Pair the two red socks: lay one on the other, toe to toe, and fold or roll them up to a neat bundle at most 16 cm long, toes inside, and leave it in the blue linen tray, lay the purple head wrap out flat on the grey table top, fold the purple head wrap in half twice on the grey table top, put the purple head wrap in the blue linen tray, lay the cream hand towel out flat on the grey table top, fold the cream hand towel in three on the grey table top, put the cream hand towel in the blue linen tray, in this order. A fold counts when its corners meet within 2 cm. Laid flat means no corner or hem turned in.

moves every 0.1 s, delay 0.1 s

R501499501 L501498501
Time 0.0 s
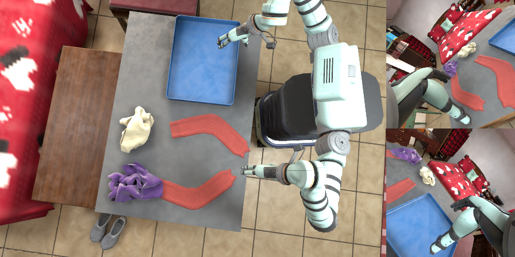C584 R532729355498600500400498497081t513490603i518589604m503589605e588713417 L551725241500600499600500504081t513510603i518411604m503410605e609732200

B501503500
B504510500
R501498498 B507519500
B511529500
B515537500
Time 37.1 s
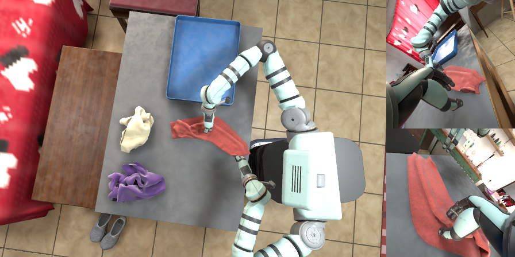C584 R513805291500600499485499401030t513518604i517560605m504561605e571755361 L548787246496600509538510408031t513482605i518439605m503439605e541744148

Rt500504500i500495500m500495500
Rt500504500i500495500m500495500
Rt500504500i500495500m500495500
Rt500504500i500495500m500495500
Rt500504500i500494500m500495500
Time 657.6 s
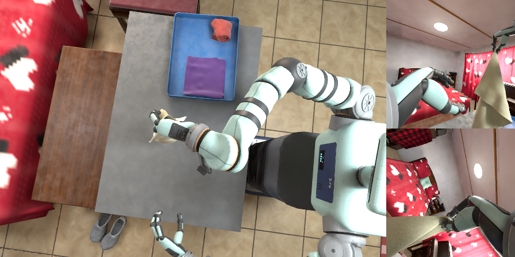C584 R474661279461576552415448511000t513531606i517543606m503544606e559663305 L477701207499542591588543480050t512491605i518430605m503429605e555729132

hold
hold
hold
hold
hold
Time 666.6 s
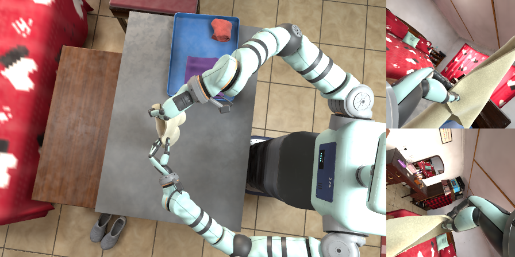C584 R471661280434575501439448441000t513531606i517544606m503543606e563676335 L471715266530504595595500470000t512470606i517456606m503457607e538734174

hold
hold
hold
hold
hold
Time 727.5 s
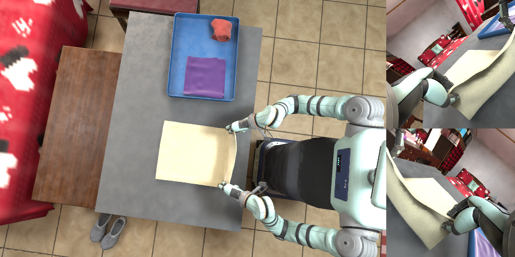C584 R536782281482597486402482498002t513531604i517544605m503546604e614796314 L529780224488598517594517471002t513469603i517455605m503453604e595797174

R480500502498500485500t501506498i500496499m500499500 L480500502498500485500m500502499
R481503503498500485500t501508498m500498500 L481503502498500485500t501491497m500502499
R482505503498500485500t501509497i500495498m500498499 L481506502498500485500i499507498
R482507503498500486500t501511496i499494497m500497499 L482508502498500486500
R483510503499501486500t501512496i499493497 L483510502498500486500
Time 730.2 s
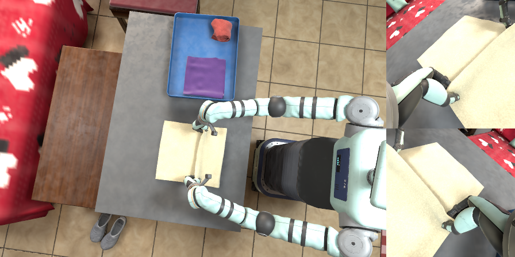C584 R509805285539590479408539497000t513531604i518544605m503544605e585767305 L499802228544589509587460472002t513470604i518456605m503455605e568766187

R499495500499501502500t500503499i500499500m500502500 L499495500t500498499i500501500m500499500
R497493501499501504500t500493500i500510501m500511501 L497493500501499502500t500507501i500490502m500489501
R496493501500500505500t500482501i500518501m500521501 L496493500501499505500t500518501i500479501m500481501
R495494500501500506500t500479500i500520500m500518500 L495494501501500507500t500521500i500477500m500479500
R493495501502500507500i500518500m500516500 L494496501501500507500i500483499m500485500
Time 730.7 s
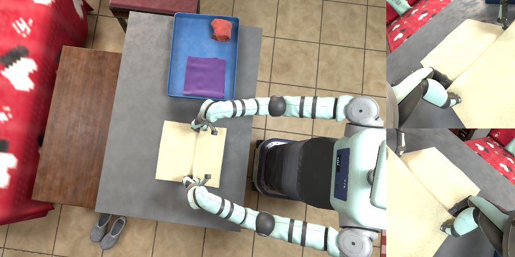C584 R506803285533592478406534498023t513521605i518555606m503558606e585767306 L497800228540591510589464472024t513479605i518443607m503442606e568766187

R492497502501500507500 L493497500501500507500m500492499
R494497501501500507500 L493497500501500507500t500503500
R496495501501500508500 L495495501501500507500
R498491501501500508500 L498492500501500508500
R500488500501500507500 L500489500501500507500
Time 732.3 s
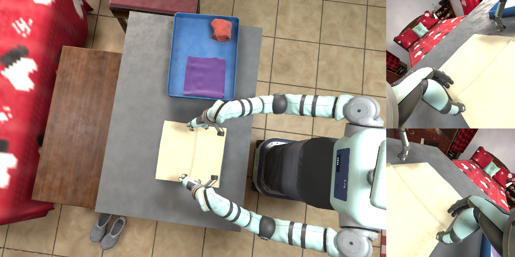C584 R503795286509598484400508498050t512508604i518570606m503570606e589773310 L494792228515598512595489470050t513492605i518429606m503429605e571772181

R520499499505498502500t500491500 L520498496495503504500t500509500
R521498498506497502500 L520499495494503504500
R521498498506497502500 L520499495495503504500
R521499498505498502500 L521499495496502503500
R522500498504498501500 L521499496496502503500
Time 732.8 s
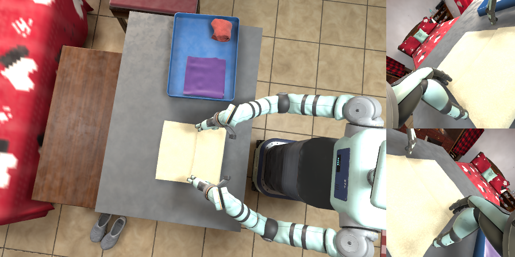C584 R513795286505600495400504494070t512498605i518580606m503581606e595781312 L504792226507600502594494466070t513502605i518419606m503419605e576780178

R522499498503498501500 L521500496497502502500
R521499498502499502500 L521501496498501502500
R520499497501499502500 L521501497499500502500
R520500497 L521501497500500502500
R520503497500500501500 L520503497501500502500
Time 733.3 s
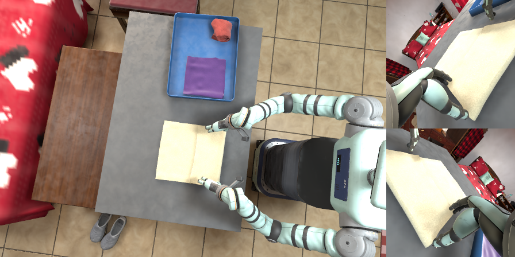C584 R524795285501600500400501492070t512498605i518580606m503581606e603788314 L515793224502600498593498465070t513502605i518419606m503419605e583787174

R520506497500500502500 L520505497
R519508497 L519507497501500501500
R517510497500500501500 L517509497
R512512498 L512512498
R507513499 L507513499
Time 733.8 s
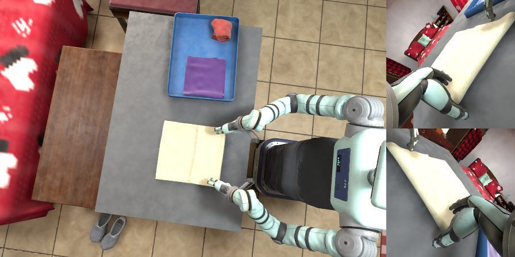C584 R534800284497600500400497492070t512498605i518580606m503581606e612794315 L525798222499600500594501465070t513502605i518419606m503419605e592794171

R503511500 L503511499
R501507500 L501507499
R501502500
hold
L501499500
hold
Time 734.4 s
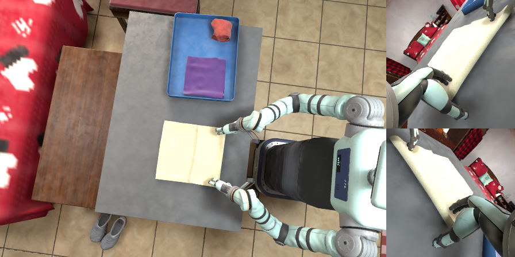C584 R535805284498600500400498492070t512498605i518580606m503581606e615796316 L526803222499600500594500465070t513502605i518419606m503419605e595796169

hold
hold
R500499500 Lm501500501
L500499500
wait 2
Rm501500500 Li499500500
hold
Lm500500499
R501499499
R501500499 L501500500
hold
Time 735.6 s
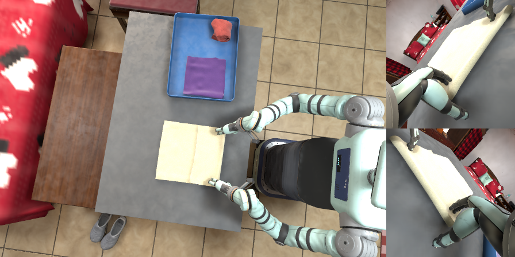C584 R535805284498600500400498492070t512498605i518580606m504581605e615796316 L526803222499600500594500465070t513502605i517419606m504420605e595796169

R501500500m500500499
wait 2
Ri500500499 Lm500499501
Li500501499
R503499500 L503499500
R507499499m499499501 L507499499
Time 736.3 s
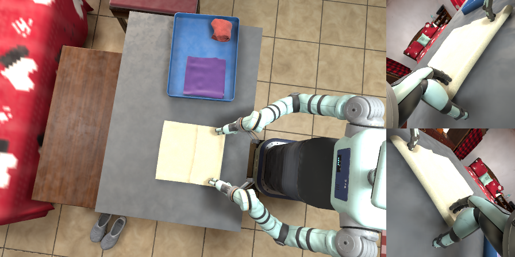C584 R535805284498600500400498492070t512498605i518581605m504581604e616796316 L526803222499600500594501465070t513502605i517420605m504419605e595796169

R512499498 L513499498
R517500497 L518499498m500501500
R519500497 L520500497i501500501m500502500
R519499497i499500501 L521500497
R519499497 L521499498m500503500
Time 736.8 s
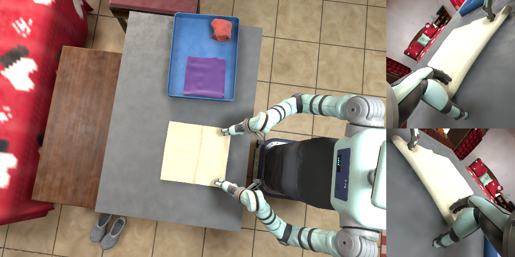C584 R542806283497600500400497492071t512498605i518581605m503581605e620799316 L534803221499600500594501465071t513502605i518419605m503418605e600799168

R520500497 L520500497
R520500497i500499500m501498500 L520500497m500503500
R520500497 L520499497m500503500
R520500497i501499500 L520500497500501500500
R518501498500500501500i501499500 L518501498500501501500i499501500
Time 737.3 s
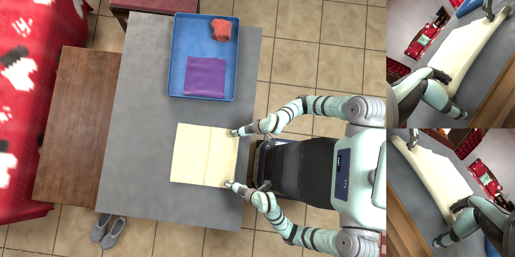C584 R553806281497600500400497492071t512498605i517581605m503581605e628802315 L545803220499600500593501464070t513502605i518419605m503419605e607803167

R515501498500500504500 L515501498501500503500
R511501499499500505500m500498501 L511501498502500505500
R509502499499500506500i500499500 L509502498502500506500
R508502499500500507500 L508501499503500507500
R508501499500500507500 L508501499503500507500
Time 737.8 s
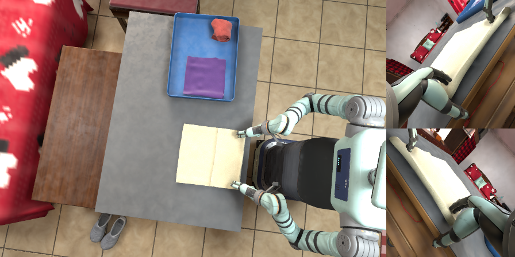C584 R559806280487599499401487492070t512498605i518581605m503581606e637804318 L551804219489599503593511465070t513502605i517420605m503419605e615805161

R507501499499500507500 L508502498503500506500m500502500
R507502499499499507500m500498500 L508501498502500507500
R508501499499499508500 L508501499502500507500i500499500
R508501499499500508500m500498499 L508501499503500507500
R508501499499500507500 L508501499503500507500
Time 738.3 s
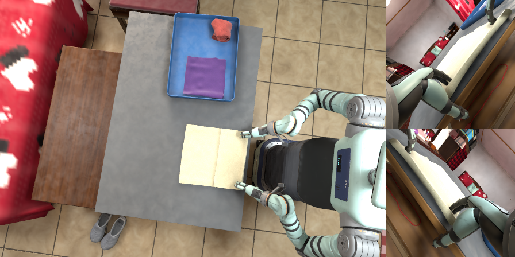C584 R562807280473596497404473492070t512498605i518580605m503580606e647804323 L555805218476597508590525466070t513502605i517419605m503420605e623805154

R508501499499500507500 L507502499503500507500
R508502499500500507500 L507503499503500507500
R507503499500500508500m501500500 L508503499503500507500m501500500
R507503499499500508500m500501500 L508503498502501507500i500501500
R508503499499500507500 L508503498502501507500
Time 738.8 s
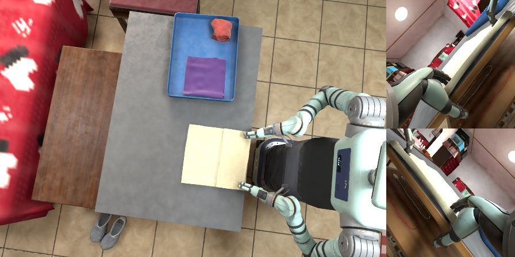C584 R566809279460592496409460492069t512498605i518580605m504579605e657803327 L559806218463592513586539467070t513502605i517419605m504420605e631803146

R508503499499500507500 L508503499503500506500
R508503499499500507500i500501500 L508502499503500506500
R508503499500500507500 L507501499503500506500m499500501
R506502499500500506500 L506500499502500505500
R504500499499500504500m500499501 L505500500501500504500
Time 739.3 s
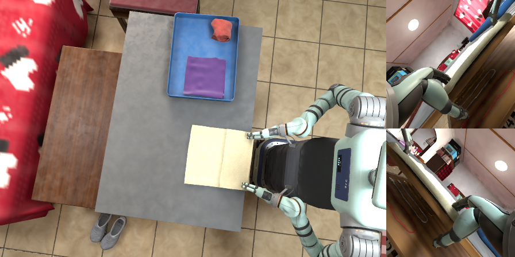C584 R569810279448585495415448493071t512498605i518582605m503581605e668801328 L562807218452586517581551469070t513502605i517419605m504419605e639801141

R503499500i499499501 L503500500m500501500
R502499500500500501500 L501500499501500501500
Ri499498500
L501499500
hold
Ri501499500 Lm500501499
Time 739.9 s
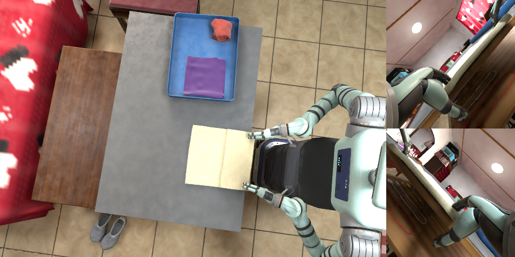C584 R570810279446584495417445493071t512498605i517581605m503581606e671800328 L563808217450585518579553470070t513502605i517419605m503419606e641801140

hold
R501498500 L501497500
R501496500 L501496500
R500496500m500498499 L500496500
R498497500 L498497500
R497497501i500501500m500500499 L497497500m500500501
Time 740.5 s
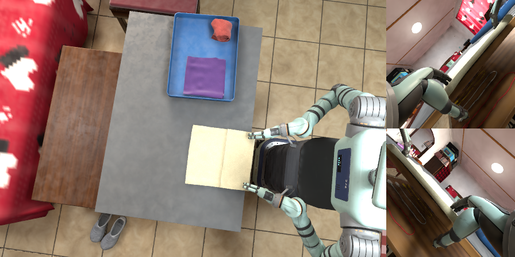C584 R569809279446584495417445493070t512498605i518580605m503580605e670800328 L563807218450585518579553470070t513502605i517420605m503420605e641801141

R496498501m500501500 L496498501
R496499500 L496499501
R497499500 L497499500
R497499501 L497498500
R497498501 L497498500
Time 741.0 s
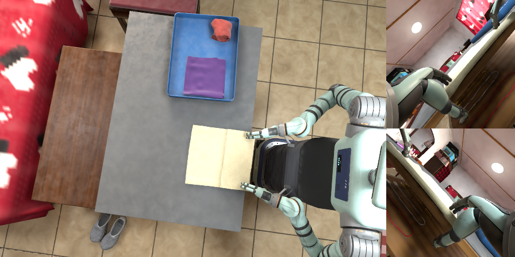C584 R567809279446584495416445493070t512498605i518581605m503580605e668801328 L560807218450585518579553470070t513502605i517420605m503420606e639801141

R498498500 L498499501
R499499500
hold
hold
R501494500500500496500 L500494499498500496500
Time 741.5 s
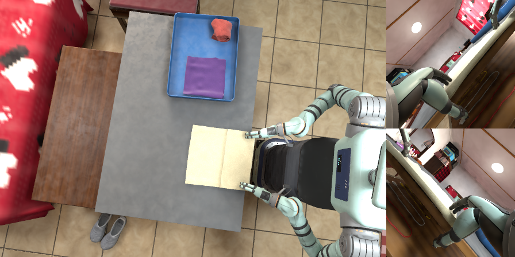C584 R566809279446584495417445493070t512498605i518581605m503580605e667801328 L559807218450585518579553470070t513502605i517420605m503420606e638802142

R500490500501500492500 L499490499497499492500
R498487500501501488500 L499487500496499489500
R498485500501501484500 L498485501494500486500e476508523
R498485500502500483500e463508484 L497485500493500484500
R496486500502499483500 L496485500494500484500
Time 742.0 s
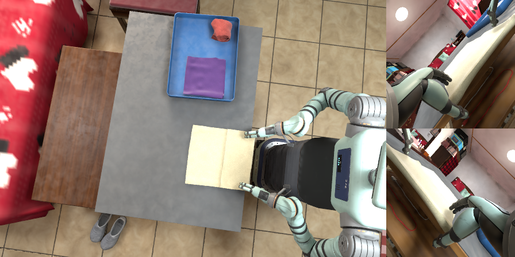C584 R566804279464593496407464493070t512498605i518581605m503580605e657804324 L559802218468594511588534467070t513502605i517420605m503420606e630804148

R493487500502500483500 L494487502494500484500
R489488501502500484500 L490489502494500485500e468501539
R480491502501500486500 L481492503494500487500e461493527
R471495503501500488500e456491487 L472495504495500489500e458488517
R468497504501500493500 L468497505497500493500
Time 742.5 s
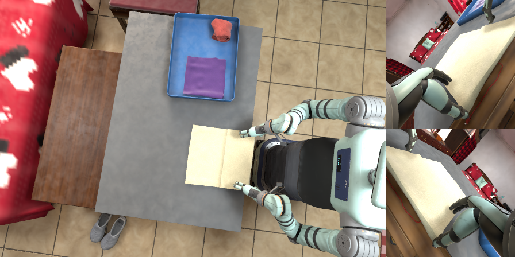C584 R559800280493600498401493492070t512498605i518581605m503580605e635806310 L552797219495600501593505464070t513502605i517420605m503420606e614805167

R468497505501500497500 L467498505
R469497505 L468498504500500500500
R469498505 L469498504
R469500504 L469499504
R468501505 L468500504
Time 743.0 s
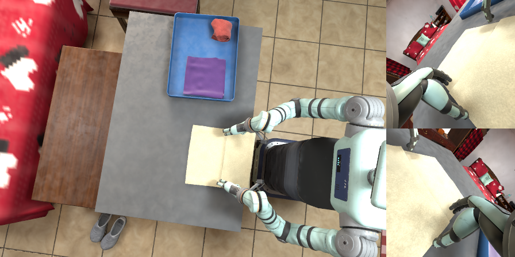C584 R541800283499600500400499491070t512498605i518581605m503580605e618799311 L533797222500600499593499464070t513502605i517420605m503420606e598799171

R468501505 L467501504
R468502505 L468501504
R469502506 L468501503
R470503507 L468502503
R472506505 L472505503
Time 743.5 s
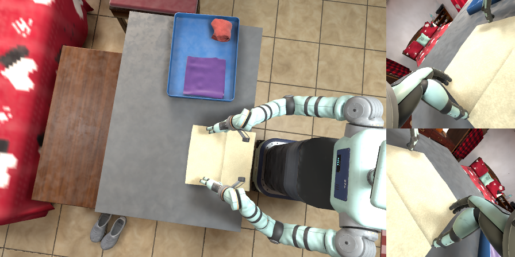C584 R523801285499600500400499491070t512498605i518581605m503580605e607792312 L515798224501600499593499464070t513502605i517420605m503420606e587791172

R476508504 L477508503
R486510503 L485509501
R495509502 L494509500
R500505501 L500505500
hold
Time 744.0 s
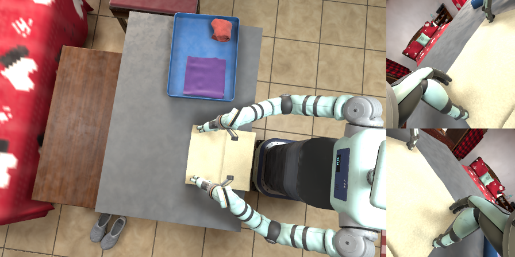C584 R513806286498600500400498491070t512498605i518581605m503580605e602788312 L505803225500600499593500464070t513502605i517420605m503420606e582787174

R501500500
hold
Lm500499499
R499499500i500499500 L499500500
R497500501m500501501 L497500500
R496500501 L495500500
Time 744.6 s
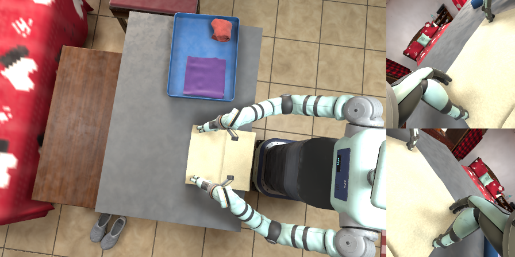C584 R513806286498600500400498491070t512498605i518581605m503580605e602788312 L505804225499600499593500464070t513502605i517420605m503419605e582787173

R494500501 L494500501
R493500501t501501499 L493499501
R493500501i499501500 L493500501t500499500i501499500
R493500501m500502500 L493500501m500499501
R493500502 L494499501
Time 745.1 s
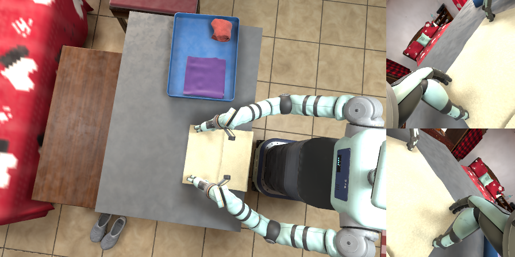C584 R510806287498600500400498491070t513498604i518580605m504580606e600785312 L502804225499600499593500464070t513503605i518420605m503420605e580785175

R493500502 L494500501i500499500
R494500501 L494500501
R494500501t499500501 L494500501t500499500
R494499501i501500500 L494500500
R496500501 L496500500
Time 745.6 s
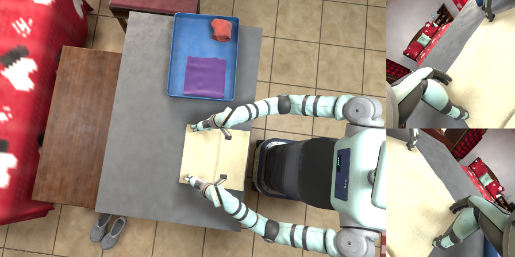C584 R506806287498600500400498491070t513498604i517581605m504580605e597783311 L498804226499600499593501464070t513502604i518419605m504419605e578782176

R498500500 L498499500
L499499500t500499500
R500500500m500502500
Lt500499500
hold
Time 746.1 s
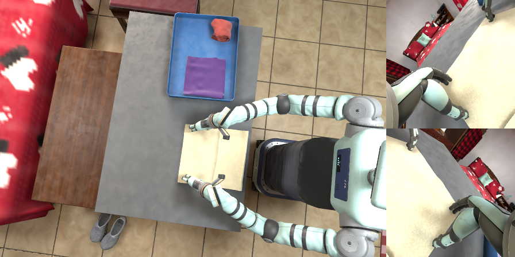C584 R504806288498600500400498492070t512498605i518581605m504581605e596782311 L496804226499600499593501464070t513502604i518419605m504419605e577781176

R501499500t500501500m499502500 L501499501
R500494497 L502494504
R502488493500500499500 L504488507500499499500
R510484493 L511484505
R519483494t500499500m501499500 L520484501t500501500m500501500
R527488494 L527488498i500501500
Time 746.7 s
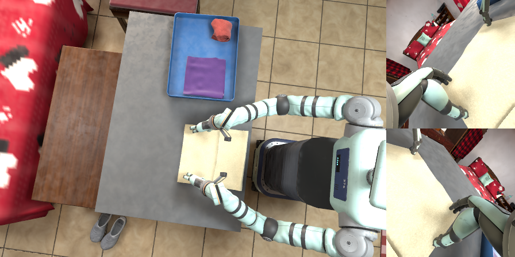C584 R507802285498600500400498492070t513499605i518581605m503582605e596782310 L499799228500600500594500465070t513501604i518419605m503419606e577781178

R530493494 L531492496
R531496496m500499500 L531495495
R531497496 L530497495
R531498496 L531497496
R531498496 L532496497
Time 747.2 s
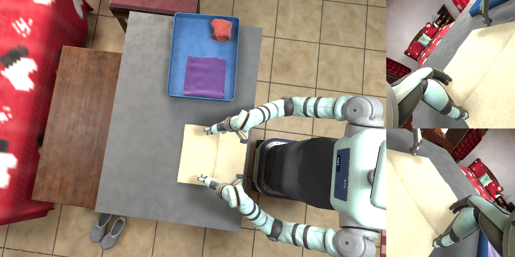C584 R523799283498600500400498492071t512498605i518581605m504581605e604790311 L516796226499600500594500465070t513502604i518420605m503419606e585789175

R532498496 L531497496
R532498495 L531498495
R532498495 L532498495
R531498495e515508503 L532497496e512508492
R531498495e514505510 L531498496e509504485
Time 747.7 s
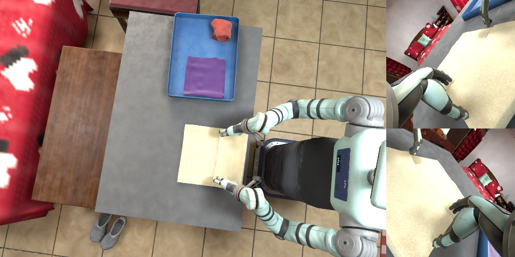C584 R540798281498600499400498492071t512498605i518581605m503581605e615798309 L533795224499600500594501465070t513502604i518420605m503419606e595797174

R531499495 L531499496
R532500495500500500500 L531500496500500500500
R532501495500500502500 L531500495501500502500
R532502495500500505500e529512500 L532502495502501505500e527512491
R531504495500500507500 L530505496502500507500
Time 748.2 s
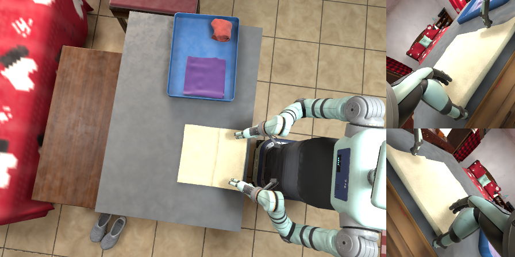C584 R557798278494600500400494492071t512498605i518581605m503581605e626803311 L550795222496600501594504465070t513502604i518420605m503419606e605802170

R525510496499500507500 L524511497502500507500
R517515498499500505500 L516515498502501505500
R508514499500500503500 L508514498
R502511500 L502511499501500500500
R500506500 L500506500
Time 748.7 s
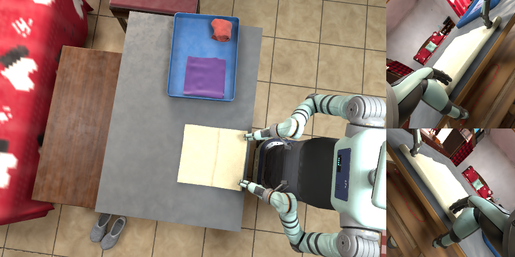C584 R566805277484599499402484492071t512498605i518581605m503581605e642805317 L559802221487599504593514465070t513502604i518420605m503419606e617805158

hold
Ri499498500
Ri499497500
hold
R500499500 L499499500
R498499501i500497501m500499500 L498499500
R496500501 L496499500
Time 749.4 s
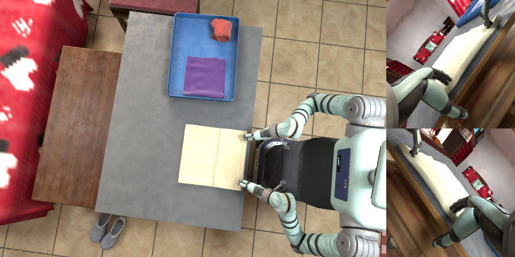C584 R566806277484599499402484492071t512498605i517581605m503581605e643805318 L558803221487599504593514465070t513502604i518419605m503419606e617805157

R494500501 L494499501
R494499501 L494499501
R495498501 L495499501
R497499501i500501500 L497498500
R499499500 L498498500
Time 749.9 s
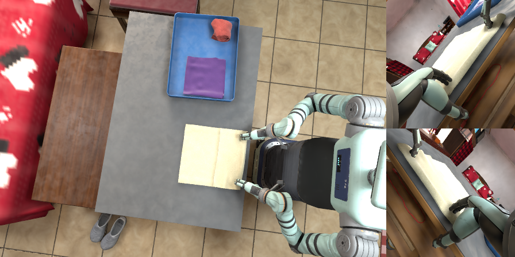C584 R562806278485599499402485492069t512498605i517579606m503580605e640805319 L555803221487599505593513465070t513502604i518420605m503420606e615804158

Lm500499499
R500499500m500501500
hold
hold
R499498500500500498500 L499498499499500499500
